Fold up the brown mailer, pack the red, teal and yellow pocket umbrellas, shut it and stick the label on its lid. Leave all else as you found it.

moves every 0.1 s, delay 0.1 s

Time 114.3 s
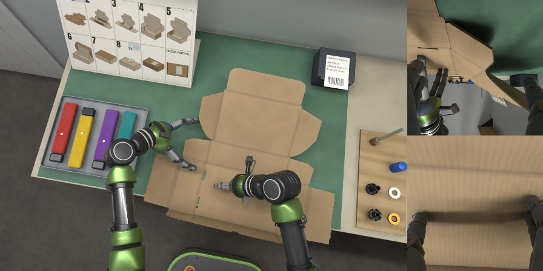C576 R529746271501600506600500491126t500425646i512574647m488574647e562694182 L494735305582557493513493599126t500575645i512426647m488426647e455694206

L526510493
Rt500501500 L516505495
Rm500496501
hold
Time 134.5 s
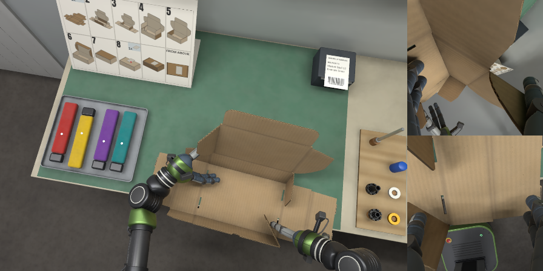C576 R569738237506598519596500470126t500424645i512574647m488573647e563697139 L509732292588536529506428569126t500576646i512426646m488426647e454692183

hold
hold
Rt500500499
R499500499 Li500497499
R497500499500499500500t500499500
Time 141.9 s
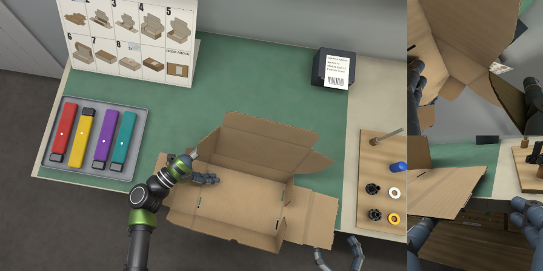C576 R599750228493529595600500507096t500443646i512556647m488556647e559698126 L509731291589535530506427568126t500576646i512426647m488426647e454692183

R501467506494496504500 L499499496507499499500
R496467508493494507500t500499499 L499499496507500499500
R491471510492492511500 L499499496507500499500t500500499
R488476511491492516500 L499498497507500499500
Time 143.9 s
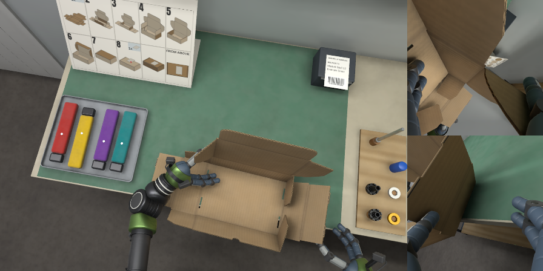C576 R588733235455537581580557518097t500442645i512556647m488556647e568697135 L509730289590526535502417555126t500575645i512426646m488426647e454692182

R493500500495500510500 L499500498503500500500
R491501500493500513500 L500501497504500500500
R489501499492500517500 L499500497504500500500t500499500
R487501499491499519500 L499500497504500500500
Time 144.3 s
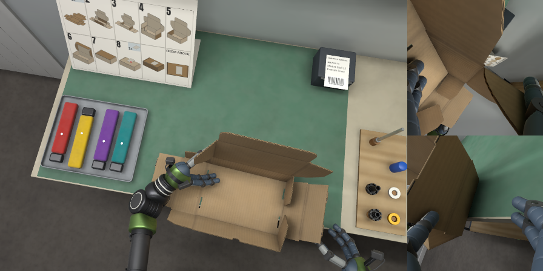C576 R586733235451536579573567514097t500442645i512556647m488556647e569697135 L508730289590524536502415553126t500576646i512426646m488426647e454692182

R486502500490499520500 L499500497t500499500
R486502500490500520500 L499500497503500500500
R486502500490500520500
R486502498490501520500 Lt500500499
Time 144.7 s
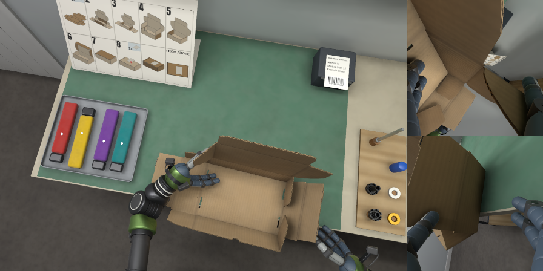C576 R581734235442532575555583506097t500442645i512556647m488556647e569697136 L508730288590523536501414551126t500574646i512426647m488426647e454692182

R486501497489501520500
R486500496488502520500
R486499496487502519500 Lt500501500
R485498496487502519500
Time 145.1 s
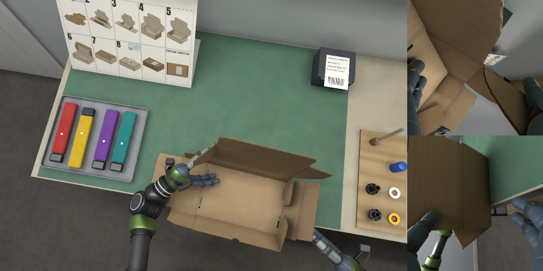C576 R577734235436527572533594494098t500442645i512556647m488556647e568697135 L508730288590522536501414551126t500574645i512426647m488426647e454692182

R485498495487503518500
R485498495487503518500
R485498494487503518500
R485498494486502519500 L500501499
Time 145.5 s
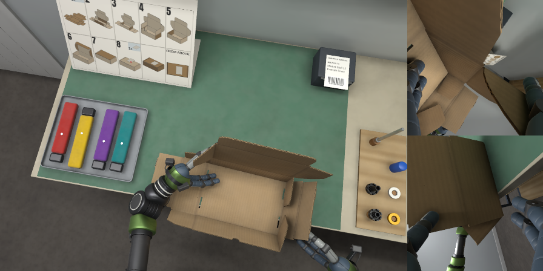C576 R572733233432524570512597479098t500442645i512556647m488556647e564698131 L508730288590522536501414550126t500575645i512426647m488426647e454692182

R486497493485500518500
R486495493484498516500
R487494493484497515500
R488494493484496514500
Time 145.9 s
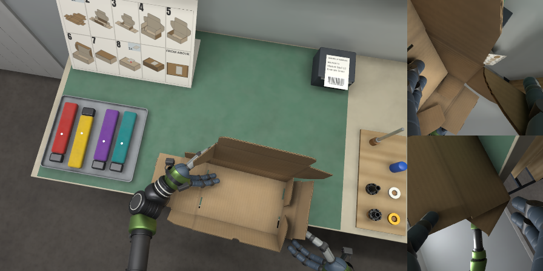C576 R567732231427521565492592462098t500441645i512556647m488556647e560698127 L508730288590522536501414550126t500575645i512426647m488426647e454692182

R490494494484496514500
R490494494484497514500
R487495496486503514500
R484496497489509513500t500501500
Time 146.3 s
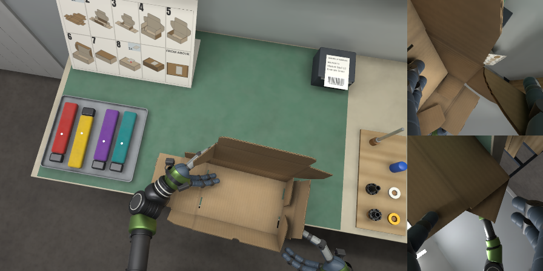C576 R563730229421520559479581445099t500441645i512556647m488556647e558698123 L508730288590522536501414551126t500575645i512426647m488426647e454692182

R483497498493514511500
R485497498495515508500
R488497498497513506500
R491498498497511505500t500501500 Lt500499501
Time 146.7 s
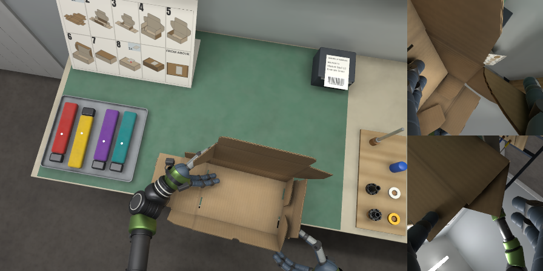C576 R558729229429516568461572442098t500441645i512556647m488556647e553697114 L508730288590522536501414551126t500575645i512426647m488426647e454692182

R494499499 Li500494498
Rt500501500
Rt500502501
L500501499t500499500
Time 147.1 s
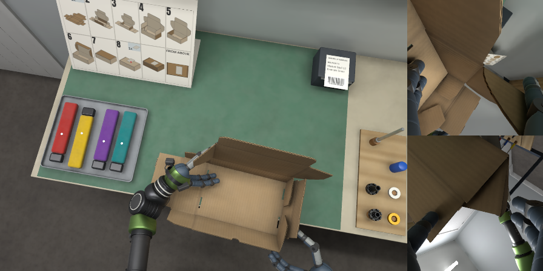C576 R556729229433515573454569444098t500441645i512556647m488556647e552696108 L508730288590522536501414550126t500575646i512426647m488426647e454692182

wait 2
R500499502499500500500t500502500
R499498505498500499500 Li500494497
R499497509497500499500
R498497512496500498500
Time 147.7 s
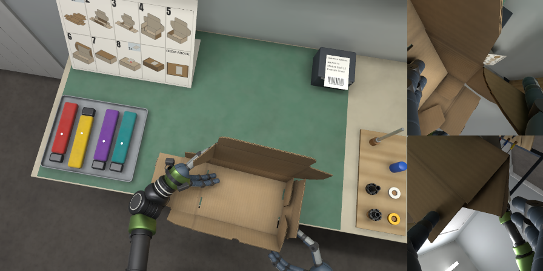C576 R556729230433515573454569444097t500443646i512556647m488556647e552696108 L508730288590522536501414551126t500575646i512426647m488426647e454692182

R499496516494500498500 Li500494497
R498494518494499497500
R498494519494498497500 Li500494497
R497495518494497496500t500499500
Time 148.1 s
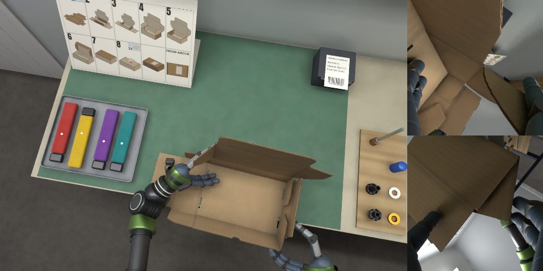C576 R556728235434521572456566440096t500443646i512557646m488556647e553696110 L508730288590522536501414551126t500575646i512426647m488426647e454692182

R496496514495494496500
R496496509497492496500
R496497504498491496500t500499500
R496497502499492497500
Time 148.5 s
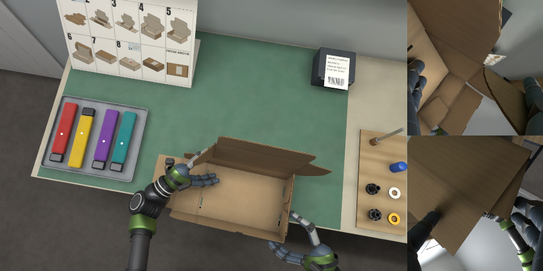C576 R555727240431528566462564433097t500443646i512558646m488556647e555697115 L508730288590522537501414550126t500575645i512426647m488426647e454692182

hold
Rt500499500i500498501
hold
Ri500497501
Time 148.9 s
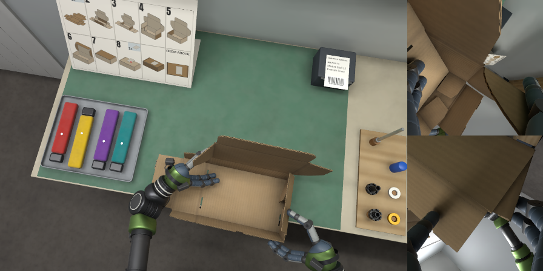C576 R554726240427531562468565431098t500442646i512558646m488556647e556698117 L508730288590522537501414550126t500575645i512426646m488426647e454692182

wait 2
R499499500500498498500t500505500i500501500m500496500
R499499501501496498500
R498498502501493497500i500497500
R497499502500492496500t500513501i500487501m500491501
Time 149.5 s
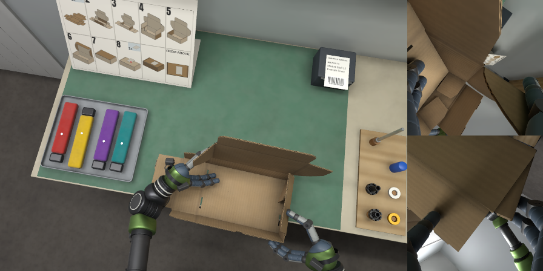C576 R554726240427531560470565430096t500444645i512560647m488554646e557698118 L508730288590522537501414550126t500575645i512426646m488426647e454692182

R496499504497490495500t500522500i500480501m500484501 Li500493497
R496500505495489495500t500519500i500483501m500487500
R496500507492490495500t500515499i500484500m500489499
R496501507491491494500i500484499m500492499
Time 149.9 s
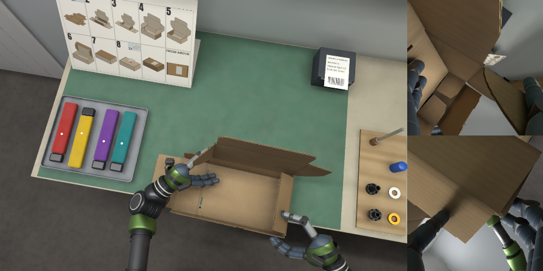C576 R553726241422536552480564426070t500459646i512551647m488541647e559698123 L508730288590522537501414550126t500575645i512426646m488426647e454692182

R495501505491493494500t500506499i500486499
R496501504492494494500t500503499m500498499
R496501503494495494500t500500499i500492500m500501500
R497500502495497495500t500498500m500502500
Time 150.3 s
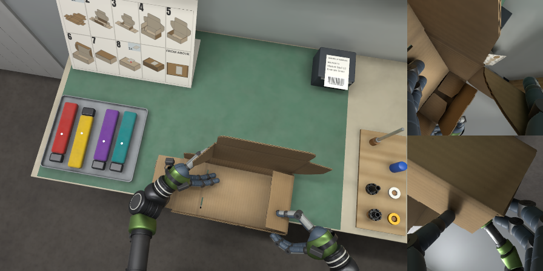C576 R552727243421546541491557418058t500464645i512545647m488533646e561698128 L508730288590522537501414550126t500575645i512426646m488426647e454692182

R498500501497498497500i500495500m500503501
Rt500498501
Rt500498501i500496500m500502500
hold
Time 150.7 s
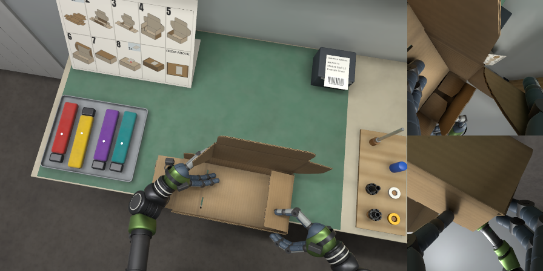C576 R551727243422551536496554416061t500463645i512544647m488536647e562698129 L508730288590522537501414550126t500575645i512426646m488426647e454692182

R499500500t500499500m500501500
Rt500499500i500497500m500501500 Li500493498
R499501500499500499500t500498500m500502500
R500502500497499496500t500496500i500499500m500505500
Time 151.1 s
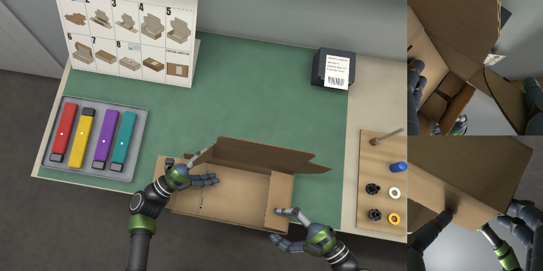C576 R551727243422551536496554416063t500461645i512544647m488537647e562698129 L508730288590522537501414550126t500575646i512426647m488426647e454692182

R501504499495498493500t500493500i500502500m500508500
R502507498493497491500t500493500i500503500m500508500 Li500493496
R502507498492495488500t500494500
R503506498491493485500t500496500 Lt500500499
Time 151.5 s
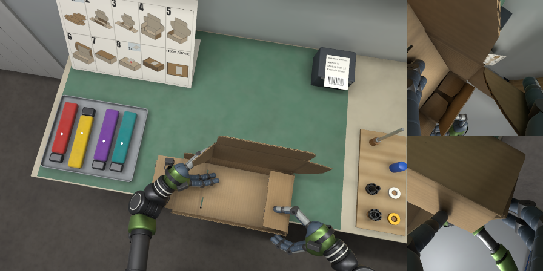C576 R552729243425558531502549413076t500453645i512546647m488545647e562698130 L508730288590522537501414550126t500575646i512427647m488426647e454692182

R504503500491492483500 Li500492496
R505501500491491482500
R505501500492490482500t500500501
R506501500494490482500t500501501 Lt500500501
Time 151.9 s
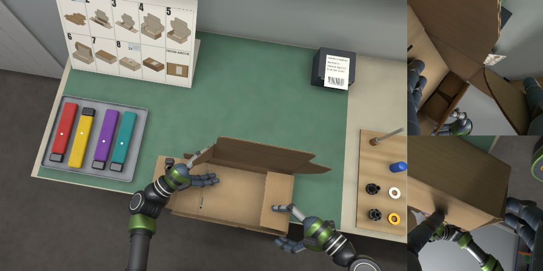C576 R553730243435574517519538409080t500449645i512547647m488547647e563698135 L508730288590522537501414550126t500575645i512426647m488426647e454692182

R506501501496488483500t500502501
R505500502500487484500t500503500 Lt500500501
R504499503502485485500t500504500
R503499503504484486500t500504500
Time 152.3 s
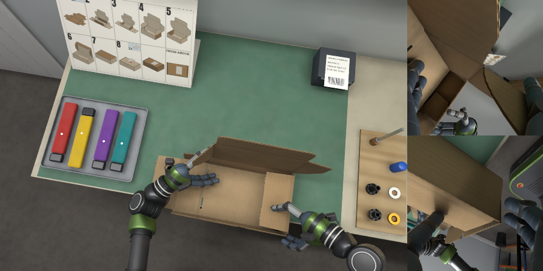C576 R555731243450586507538529412081t500449646i512547647m488547647e565697141 L508730288590522537501414550126t500576645i512426646m488426647e454692182

R504499503504484486500t500504500
R504499504505484487500t500504500
R503499504506484487500t500504500
R503500505508484489500t500504500
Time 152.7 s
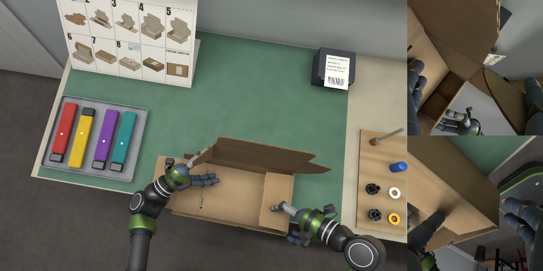C576 R557731245463593504558526423079t500451645i512547647m488547647e566696146 L508730288590522537501414550126t500576645i512426646m488426647e454692182

R503501505510484490500
R502501505511484491500 Lt500498500i500493497
R501501505511484491500
R500501505511483492500
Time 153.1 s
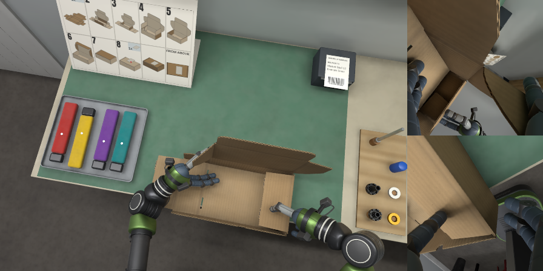C576 R558731247473596509574526438077t500453645i512547647m488547647e566695148 L508730288590522537501414550126t500575645i512426646m488426647e454692182

R500501506511483493500
R500501506512482495500
R500501506511483497500t500500501 Lt500500501
R499501506510484498500t500499501
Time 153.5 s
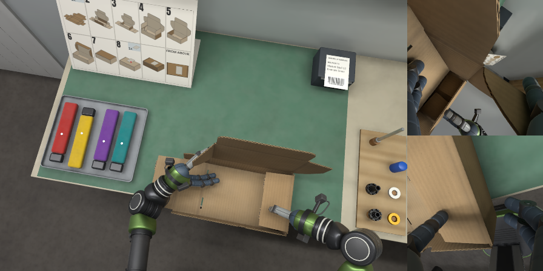C576 R558731249478596517587527458075t500455645i512547647m488547647e566695149 L508730288590522537501414550126t500575645i512426646m488426647e454692182

R499501506509487498500t500498501
R500501504507489498500t500497500
R500500503505492499500
R500500501
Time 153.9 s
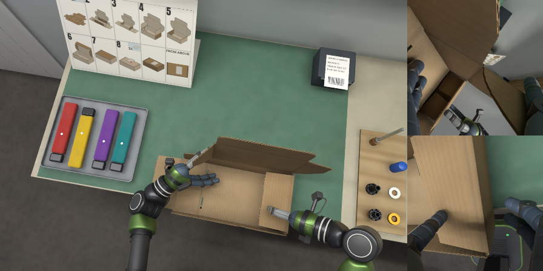C576 R558731251478595523593528475077t500453646i512547647m488547647e566695150 L508730288590522537501414550126t500576646i512426646m488426647e454692182

Rt500498500
Lt500498500i500493498
hold
hold
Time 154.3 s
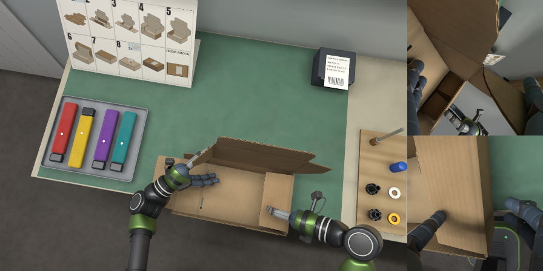C576 R558731251477594524593529478078t500452646i512547647m488547647e567695151 L508730288590522537501414550126t500575646i512426647m488426647e454692182

Ri500491500m500491500
Rt500511500i500485500m500485500
Rt500519499i500486500m500486500 Li500493496
Rt500517499
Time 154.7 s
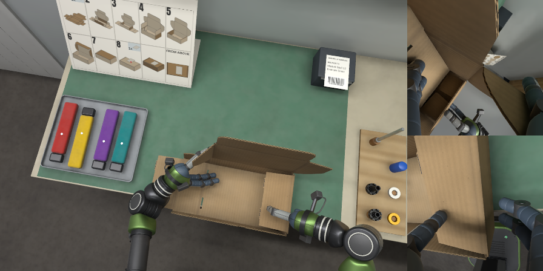C576 R558731251477594524593529478064t500456646i512537647m488537647e567695151 L508730288590522537501414550126t500574645i512426648m488426647e454692182

hold
Lt500500501i500493496
hold
hold
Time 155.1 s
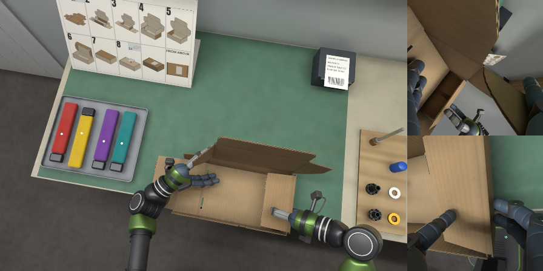C576 R558731251476594524593529478049t500466645i512532647m488531647e567695151 L508730288590522537501414550126t500575646i512426646m488426647e454692182

Lt500499500
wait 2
R501501499500501498500
R500502500500502496500
R499503501499503494500
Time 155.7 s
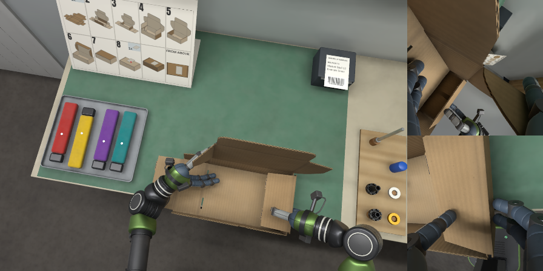C576 R558731251477594524593528477048t500466645i512532647m488531647e567695151 L508730288590522537501414550126t500575645i512426646m488426647e454692182

R498504502499504493500
R498506502498504492500
R498506502498505491500 Li500493498
R497506502498505490500
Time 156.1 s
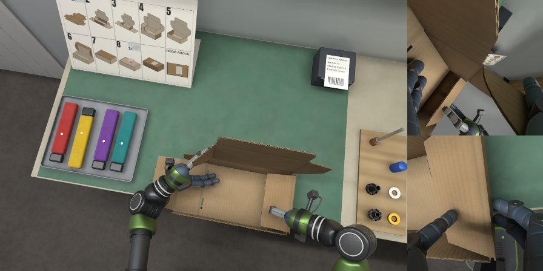C576 R558733252486596523594520473046t500468645i512532647m488531647e566695151 L508730288590522537501414550126t500575645i512426646m488426647e454692182

R497506503499505489500
R497506503499505489500
R498507502499504489500
R498507501499500491500m500499500
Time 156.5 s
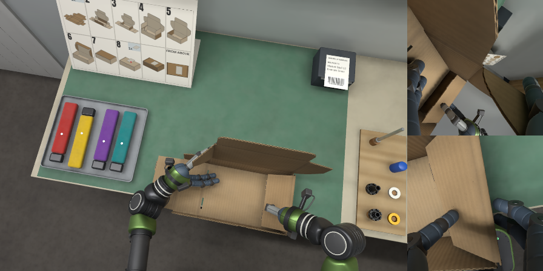C576 R557734253498598521594509467045t500469645i512532647m488532647e564695151 L508730288590522536501414550126t500575646i512426647m488426647e454692182

R498508499499495494500m500498500 Lt500501500
R498508498499492496500 Li500493496
R499507497500491498500m500497500
R499506498500492498500
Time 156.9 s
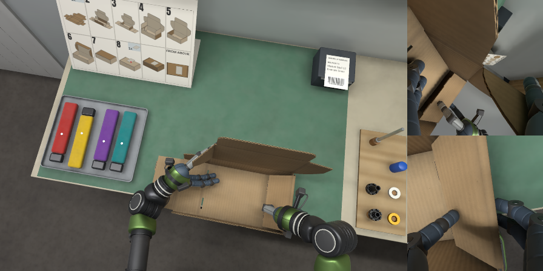C576 R557737253504598521596502472044t500470645i512532647m488532647e563695151 L508730288590522536501414550126t500576645i512426647m488426647e454692182

R500505498500493499500 Lt500499500
hold
R500502499
hold
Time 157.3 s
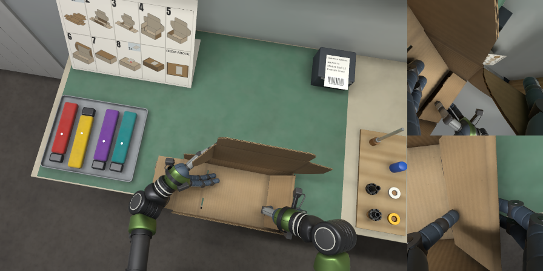C576 R557738253504598521598501479044t500470645i512532647m488531647e563695152 L508730288590522537501414550126t500575645i512426646m488426647e454692182

hold
R507502497t500499501m500499500
R513504495t500502500i500497499m500497499
R515506495t500505499i500495499m500495499
R512507496
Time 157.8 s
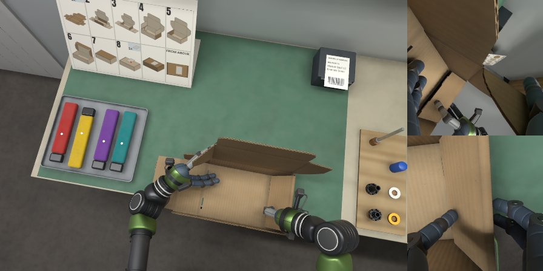C576 R559739252504598521598501479044t500468645i512530646m488529646e563695152 L508730288590522536501414550126t500575645i512426646m488426647e454692182

R507506497
R504505498t500506499i500498500m500498500
Ri500498500 Li500493498
Rt500505500i500498500m500498500
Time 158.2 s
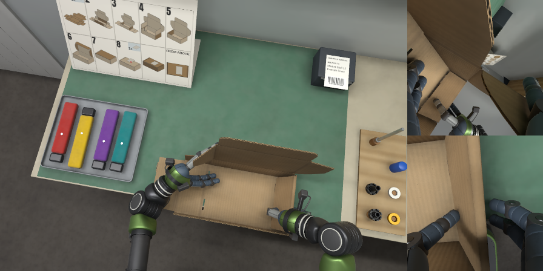C576 R561740252504598521598501479037t500472645i512526646m488526646e564695151 L508730288590522536501414550126t500575645i512426646m488426647e454692182

Rt500505500i500498500m500498500
Ri500498500m500498500 Lt500500501i500493497
Rt500505499i500498500m500498500
Rt500505499i500498500m500498500 Li500493496
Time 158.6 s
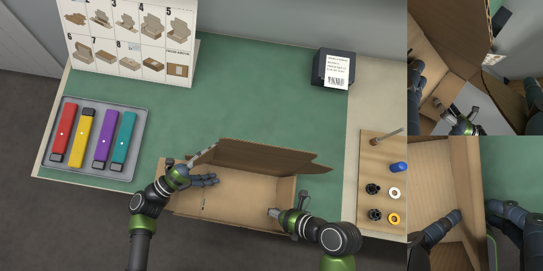C576 R561741252504598521598501479033t500474645i512524646m488523646e564695151 L508730288590522536501414550126t500576646i512426647m488426647e454692182

Rt500505499i500498500m500498500 Lt500499500
Rt500505499i500498500m500498500
Rt500506499i500497500m500498500
Rt500507498i500497499m500497499
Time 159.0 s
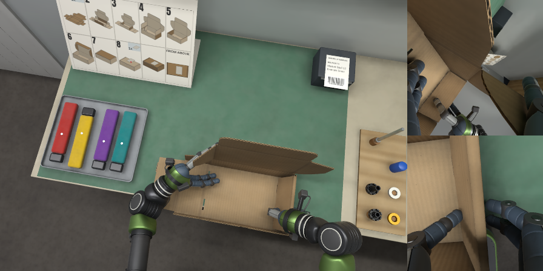C576 R561741252504598521598501479029t500476645i512522646m488521646e564695151 L508730288590522536501414550126t500575646i512426647m488426647e454692182

Rt500508498i500497499m500497499 Lt500500499
Ri500497499m500497499
Ri500498500
Ri500498500m500497500 Lt500501500
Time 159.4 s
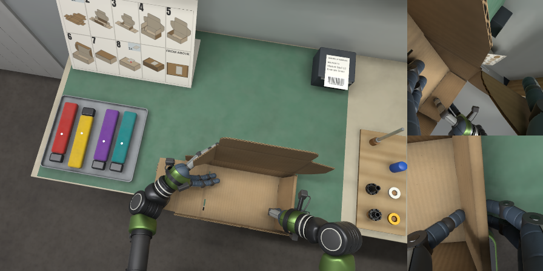C576 R561741252504598521598500479023t500479644i512519645m488519645e564695151 L508730288590522536501414550126t500574645i512426647m488426647e454692182

Rt500505499i500498500
R501500499t500510498i500494499m500494499
R504500499t500511497i500494498m500493498
R505501498t500512496i500492498m500491498
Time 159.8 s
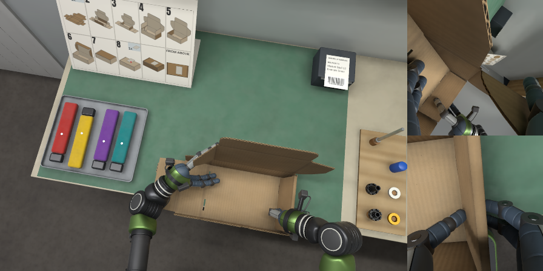C576 R561741251504598521598501479020t500481644i512518645m488518645e564695151 L508730288590522536501414550126t500575645i512426646m488426647e454692182

R505501498t500513495i500491497m500491497
Rt500514495m500490497
Rt500515494i500491497
Rt500516494m500489496
Ri500490497
Rt500517493m500488496
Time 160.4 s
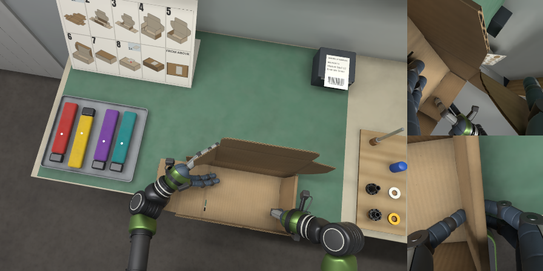C576 R562741251504598521598501479018t500481644i512516645m488517645e564695151 L508730288590522537501414550126t500575645i512426646m488426647e454692182

Rt500518493i500489496
hold
Rt500520492i500488496m500487495 Li500492497
hold
Rt500521491i500486495m500485494
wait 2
Rt500511500i500488497m500488497
Rt500514498
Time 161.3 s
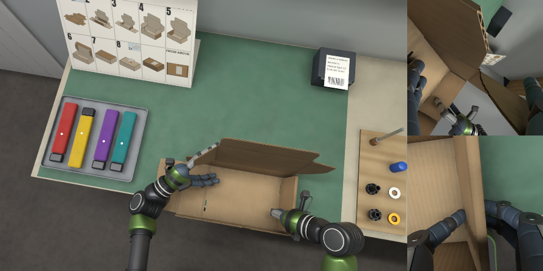C576 R562741251504598521598501479018t500481644i512516645m488516645e564695151 L508730288590522536501414550126t500575645i512426647m488426647e454692182

R501501499i500488497
Rt500515497m500488497
hold
Ri500488497
hold
Li500493496
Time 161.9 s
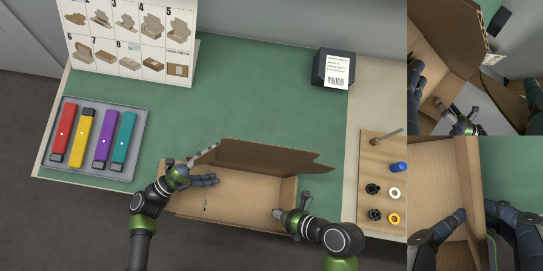C576 R562740251503598521598501479018t500481647i512516647m488517647e564695151 L508730288590522537501414550126t500575645i512426647m488426647e454692182

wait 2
R502503500500500501500
R503502500500500503500
R503502499501500507500
R503501499501500509500 Lt500499500
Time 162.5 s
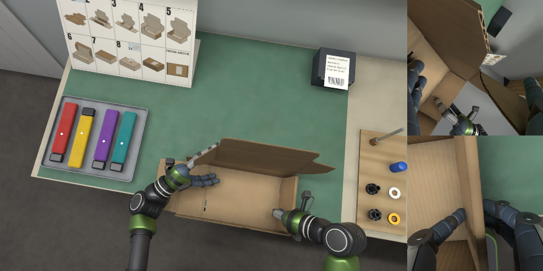C576 R562740251501598521598503480018t500481648i512516647m488516647e564695151 L508730288590522537501414550126t500575645i512426646m488426647e454692182

R503501499502500510500
R503500500502500510500
R502499500502500509500
R501499500501500508500 Lt500501500
